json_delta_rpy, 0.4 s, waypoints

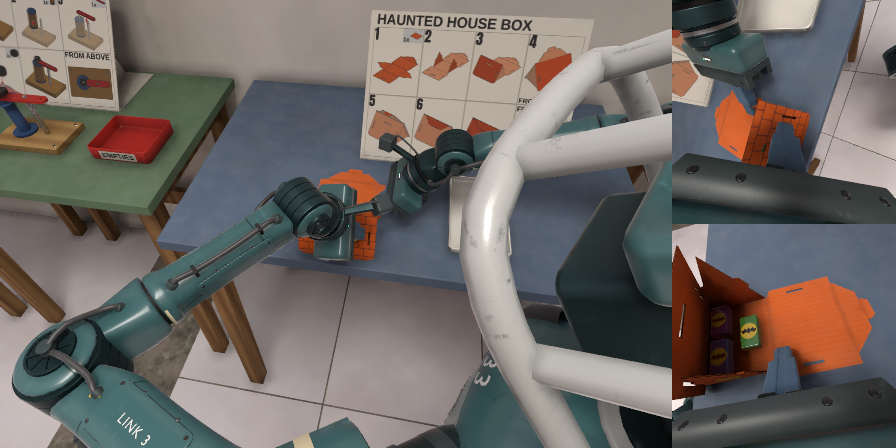R 555 -42 17, 36 54 -76, 84 -54 1, 0. L 471 21 66, 31 -51 -81, -75 39 -53, 0. Base. Camera 30 216 627, 63 -22 -74, -37 -93 -3

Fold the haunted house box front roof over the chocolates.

{"right": {"position": {"x": -2.2, "y": 0.9, "z": -4.9}, "rotation": {"roll": -0.2, "pitch": 0.7, "yaw": 0.2}}, "left": {"position": {"x": 9.5, "y": -4.4, "z": -8.4}, "rotation": {"roll": -2.8, "pitch": 0.8, "yaw": -0.4}}, "base": {"forward": 0.1, "left": -0.1, "turn_left": 0.0}}
